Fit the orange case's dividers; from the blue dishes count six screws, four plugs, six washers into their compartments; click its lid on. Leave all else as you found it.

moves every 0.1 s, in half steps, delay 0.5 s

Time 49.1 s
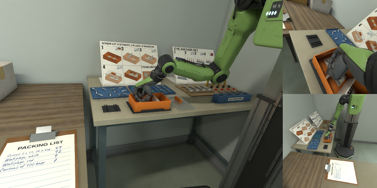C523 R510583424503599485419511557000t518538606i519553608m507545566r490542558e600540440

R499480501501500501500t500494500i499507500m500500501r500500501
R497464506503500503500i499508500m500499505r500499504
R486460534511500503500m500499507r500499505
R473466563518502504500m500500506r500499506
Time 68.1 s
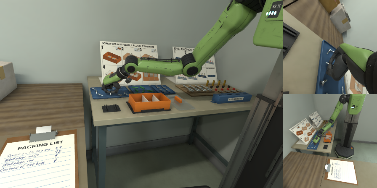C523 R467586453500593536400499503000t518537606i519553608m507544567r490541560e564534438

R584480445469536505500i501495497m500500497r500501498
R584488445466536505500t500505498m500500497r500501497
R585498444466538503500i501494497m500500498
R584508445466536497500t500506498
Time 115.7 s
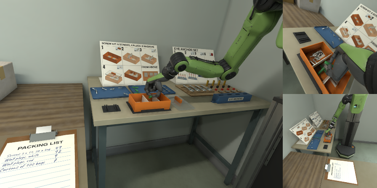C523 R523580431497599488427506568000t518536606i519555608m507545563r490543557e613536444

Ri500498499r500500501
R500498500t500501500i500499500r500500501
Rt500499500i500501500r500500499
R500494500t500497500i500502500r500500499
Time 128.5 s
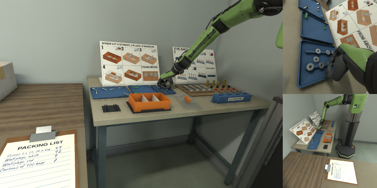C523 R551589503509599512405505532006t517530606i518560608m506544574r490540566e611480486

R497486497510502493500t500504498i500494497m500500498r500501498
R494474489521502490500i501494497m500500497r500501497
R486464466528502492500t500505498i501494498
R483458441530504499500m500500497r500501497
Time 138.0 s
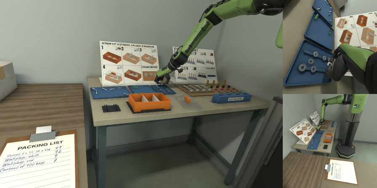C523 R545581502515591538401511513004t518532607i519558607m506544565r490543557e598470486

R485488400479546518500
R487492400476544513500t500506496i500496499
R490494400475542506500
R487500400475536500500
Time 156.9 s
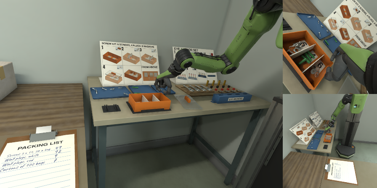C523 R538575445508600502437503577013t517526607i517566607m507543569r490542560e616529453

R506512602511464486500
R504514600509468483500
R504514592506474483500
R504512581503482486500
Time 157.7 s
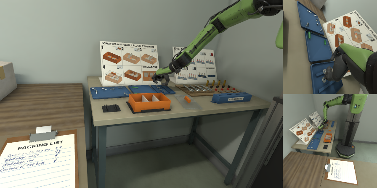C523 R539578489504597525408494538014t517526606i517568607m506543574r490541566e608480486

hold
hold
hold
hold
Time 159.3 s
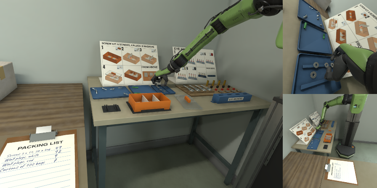C523 R540586500501599515404497528014t517526606i517568607m506543574r490541566e609481485

Rt500504500i500496500
Rt500505500i500495500
hold
Ri500495500
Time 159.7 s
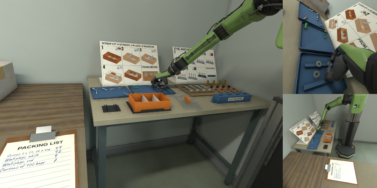C523 R540589500496599511404493528014t517526606i517568607m506543574r490541566e614488483

Ri500495500
Rt500501500
Rt500502500i500499500
R500500500500500500500t500500499i500498499m500500499
Rm500500497r500500498
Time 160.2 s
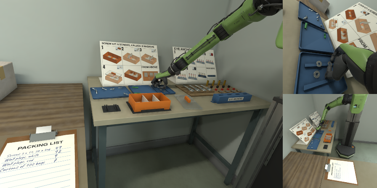C523 R540589500496599511404493528008t517530606i518564608m506543574r490541566e614489483

Rt501501499i501496499r500500497
Rm500500497
Rm500500497r500500497
Ri500498499
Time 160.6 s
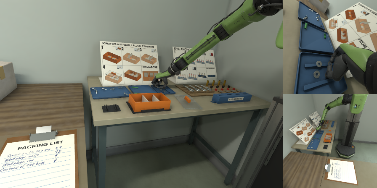C523 R540589500496599511404493528005t517531606i518561608m506543574r490541566e614489483

R500498500t500502499i500497498
R499482496507500493500t500503499i500496498m500500498r500501498
R496466484514500489500t500504499
R487456453520502489500i501495498m500501498r500501498
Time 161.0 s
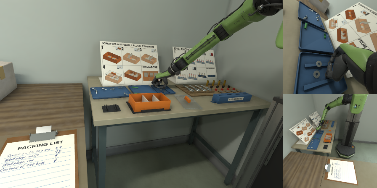C523 R540589500496599511404493528005t518532606i518560608m506543571r490541563e614489483

R489454424523506494500t500505498i501494498m500501498r500501498
R494460407517516503500i501493497m500501497r500501498
R500468401506528511500
R503478398494538514500m500500498r500501498
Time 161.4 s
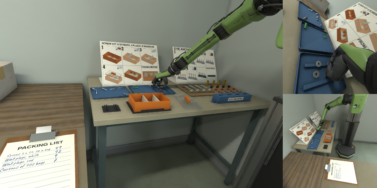C523 R540588500498599513404495528004t518532606i518560608m506544568r490541561e613486484

R503484398487544513500
R499490397483546508500
R494494395479544501500
R493498394477540494500
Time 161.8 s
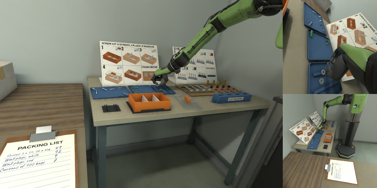C523 R538579487503596526406494533004t518533606i518559609m506545566r490542558e608481485

R493500391475534491500
R494508398475526489500
R494518412476520487500
R496528442483512489500
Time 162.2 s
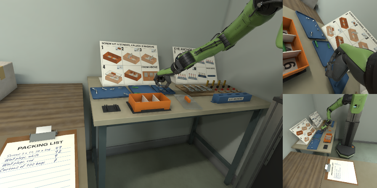C523 R538575465502598518421490560004t518533606i518559609m506545564r490543556e619506475

R497532472490504493500
R500522492
hold
hold
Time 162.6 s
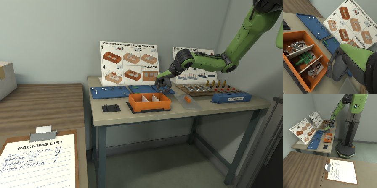C523 R537575442509600499438506579004t518533606i518560609m506545564r490543556e616530453

hold
R501498499t500503499i501496498
Rt499500500i500499500
R501496499t500498500i500502500
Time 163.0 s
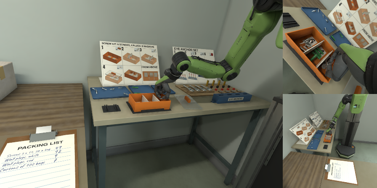C523 R537580434515598490443517581004t518533606i518560609m506545564r490543556e614536443

R500494500t500497500i499503500
R501482504503500503500t500495500i499505499m500500501
R503472517506498506500t500495500i499507499m500499505r500498504
R507476550514494511500m500500506r500497506
R510486583520488517500m500500506r500497507
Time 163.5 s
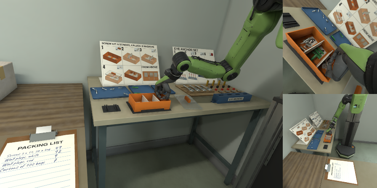C523 R537580434514598490443517580004t518533607i518560609m506545564r490543556e614536443

R511498599521480518500m500500506r500499505
R510506600517474517500r500500504
R510510600514470511500t499500500
R510510603513466504500m500500501
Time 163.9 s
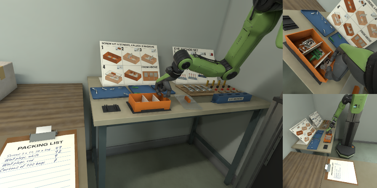C523 R537577435512599492442514581011t518528606i517565608m506544565r490543557e614534446

R514512605508466497500m500500501
R514514605506466489500
R511514596504472484500
R508514582501480484500
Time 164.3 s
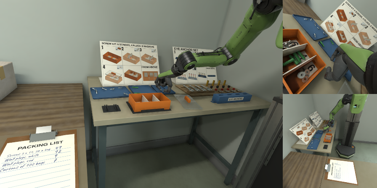C523 R539576455500600507432495573014t518526606i517568608m506544573r490540564e621516467

R506510559500490489500
R504506538501494493500
R504502518
hold
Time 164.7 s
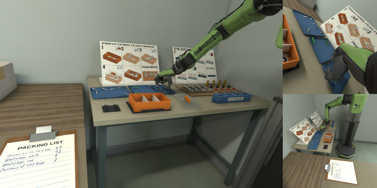C523 R542579480500599514414493551014t517526606i517568608m506544574r490540566e608479486

R500498500500500500500
hold
hold
hold
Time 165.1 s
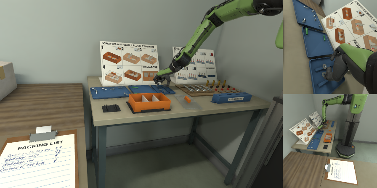C523 R543581491506599514411499545014t517526606i517568608m506544574r490540566e601472486

hold
hold
R501500499
hold
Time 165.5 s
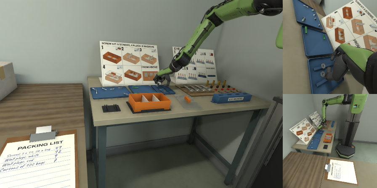C523 R543581492507599515410499544014t517526606i517568608m506544574r490540566e600472486

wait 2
R499510496493496504500
R497522492487494507500
R500528492487494510500
R501530493489496508500
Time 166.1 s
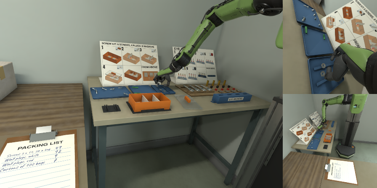C523 R543581492507599515410499544014t517526606i517568608m506544574r490540566e601472486

R500524494492498508500
R499518496494500506500
hold
R500504500
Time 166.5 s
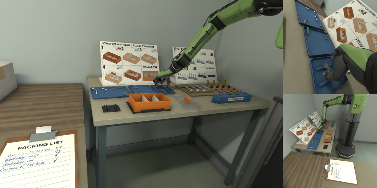C523 R543585490502600508409499542014t517526606i517568608m506544574r490540566e609480486

hold
Rt501504500i501496500
Rt501505500i501495500
Ri501495500
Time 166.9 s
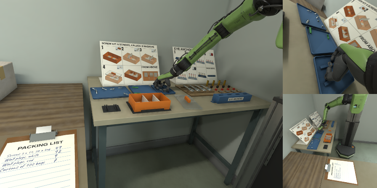C523 R543589489499600504409497541014t517526606i517568608m506544574r490540566e615486484

Ri500495500
Ri500495500
Rt500501500i500495500
Rt500498500i500499500
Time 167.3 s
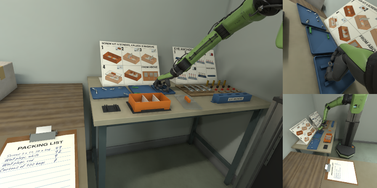C523 R543589489498600504409497541010t517529606i518565608m506544574r490540566e615487483

Rt500501499i501498499m500500499r500500499
Rm500500497r500500497
Rt500503499i500497498
Ri500497499m500500497r500500497
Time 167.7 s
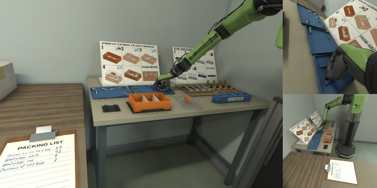C523 R543589489498600504409497541006t518531607i518561608m506544574r490540566e615487483

Rm500500497r500501498
Rr500501498
Rm500500498
hold
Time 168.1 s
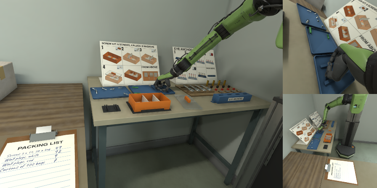C523 R543589489498600504409497541006t518531606i519560608m506544572r490540564e615487483

hold
R499484496508498494500t501503498i501494497m500500499r500500499
R496466484517498492500t501504498m500500497r500501497
R490454453520504494500t500505498i501493497
R489450424518512501500m500500497r500501497
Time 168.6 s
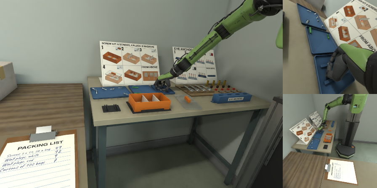C523 R543589489498600504409497541005t517532606i518560608m506544569r490541561e615487484

R492456404508524508500m500501498r500501498
R494468398500534511500m500501498
R492476395492540508500
R487480391486542503500
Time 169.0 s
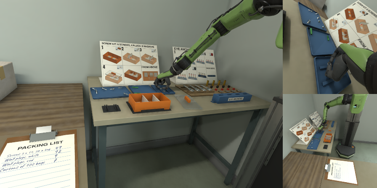C523 R542584486502599513409497541004t518532606i518559608m506544566r490542558e610482485

R486488393482538496500
R486496395479534487500
R489508401476528484500
R490520411476520484500
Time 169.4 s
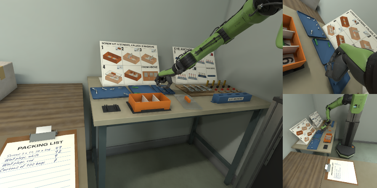C523 R540576468499599516418490557004t518533606i518559609m506545564r490543557e617494481

R494530441483510486500
R499534473490504490500
R501524493
hold
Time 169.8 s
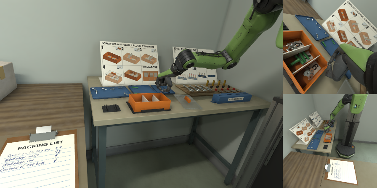C523 R538574445506600502437503577004t518533606i518559609m506545563r490543557e619524460

hold
hold
R499498499t500503499i501495497m500500499r500500499
Rt500501500i500498499m500500499r500500499
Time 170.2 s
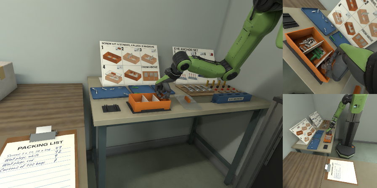C523 R537581434515598490443517581004t518533606i518560609m506545563r490543557e614536444

R499496499t500499500i500501500m500500501r500500501
R501496499t500497500i500502500m500500501r500500501
R501492499t500496500i500504500
R501484499501500501500t499493500i499509499m500499502r500499502
R499474499t499496500i499507499m500499506r500499505
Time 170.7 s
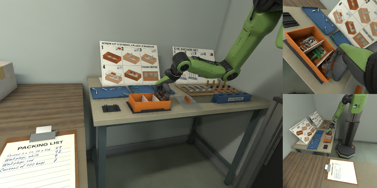C523 R537580434514598490443517581004t518532607i518560609m506545563r490543556e614536443

R500468500503500500500m500500506r500498507
R500478500i500501500m500500506r500498506
Rm500500505r500499504
R501500499500500500500r500499502
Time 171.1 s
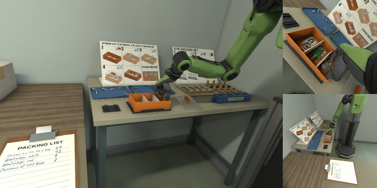C523 R537579433514599490443516581011t518528607i518564609m506544564r490543557e614536444

hold
R500498500m500500501r500500501
R500490500e500490500
R500480500e500478500
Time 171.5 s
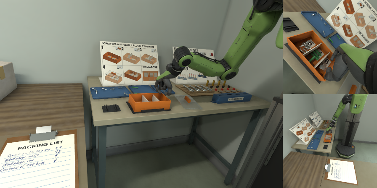C523 R537574434514599492443515581015t517526607i517568608m506544572r490541565e613535445

R500476500e500474500
R500482500e500482500
hold
R500500500
hold
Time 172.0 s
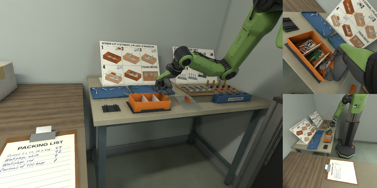C523 R537573433514599492443515581015t517526607i517568608m506544574r490540566e613535445

hold
hold
B500500506
B500500521
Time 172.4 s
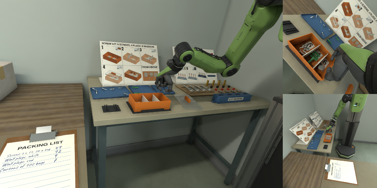C523 R537570433514599492443515581015t517526607i517568608m506544574r490540566e613531445

R499500499 B500500540
B500500551
R497498497 B500500552
B500500542
B500500523
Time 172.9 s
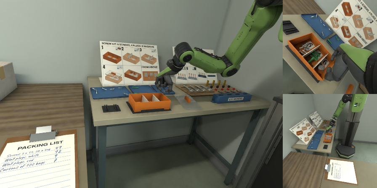C523 R537570433514599492443515581015t517526607i517568608m506544574r490540566e612531445

hold
R502500503
hold
hold
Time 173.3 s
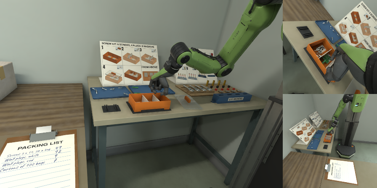C523 R528570418515599494432515571015t517526607i517568608m506544574r490540566e599531440

R500500497
hold
hold
hold
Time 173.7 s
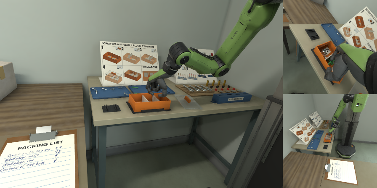C523 R527570415515599494430515570015t517526607i517568608m506544574r490540566e599531439

Rt500499502i499501503
Rt501492510i498510512
Rt501478517i498525517
Rt500469515i499533512
Rt499471507i500523504
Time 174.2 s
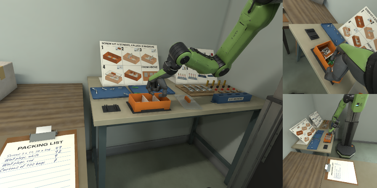C523 R527570415515599494430515570015t517526607i517568608m506544574r490540566e599531440

Rt498482500i501512498
Rt498492498
hold
hold
R518486515504504502500t499510501i499496500
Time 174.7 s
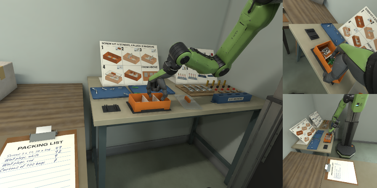C523 R527570415515599494430515570047t518506623i515593625m506544574r490540566e599531440

R538474534510508503500
R562478554512516506500t500509501
R577490568513524508500t500505501i500502499
R581498578513528508500t500502500i500504498
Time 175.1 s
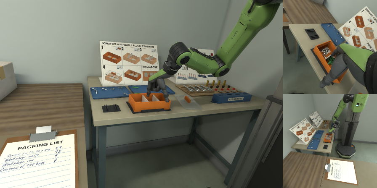C523 R527570415515599494430515570069t516488623i516601625m506544574r490540566e599531440

R579504579513528508500i500504498
R578510577512528506500t500505500i500503499
R578516573511528505500t501520500i501488501m500500498r500500498
R570526566508526501500t500499500i500504498m500500501r500499500
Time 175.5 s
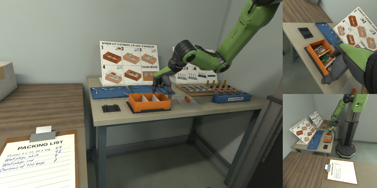C523 R536566424511599499436508576055t515498624i515593627m506544574r490540566e606522453

R559536556506522501500t500495500i500508498m500500501
R536538534502514499500r500500501
R514534512497508500500
R501520502i500505498
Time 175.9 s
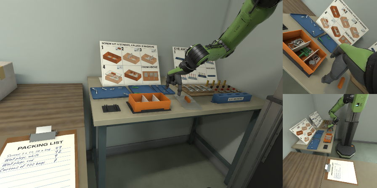C523 R551567438506600505450499587052t515501624i515593627m506544574r490540566e612508465

R500506500i500506498
Rt500517500i500491501m500500498r500500499
Rt501535497i501472500m500500497r500500497
Rt503547491i503458496m500500497
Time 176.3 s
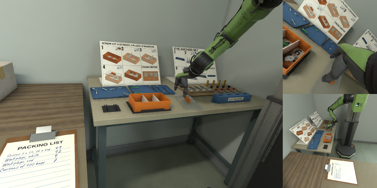C523 R563574450506599508464495593051t515502625i515592627m506544574r490540566e617499471

Rt500485499i500517496m500500501r500500501
Rt499491502i498513498
Rt498483503
Rt499493500i499506497m500500501
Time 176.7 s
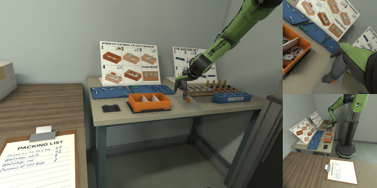C523 R563576450507600507466496594049t515503625i515591628m506544574r490540566e618500470

Rt500484500i500514498
Rt500482500i500516499
hold
hold
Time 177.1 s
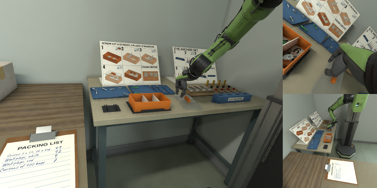C523 R563576450507600507466496594028t515517625i515579628m506544573r490540565e618500470

R525492507503508500500
R549486514504518502500
R566486517505524504500
R566492517503526505500
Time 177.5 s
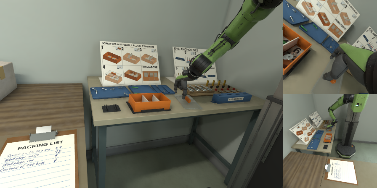C523 R563576450507600507466496594045t515506625i515589626m506544574r490540566e618500470

R546506514502522503500
R525516507498514501500
R508514501498506501500
hold
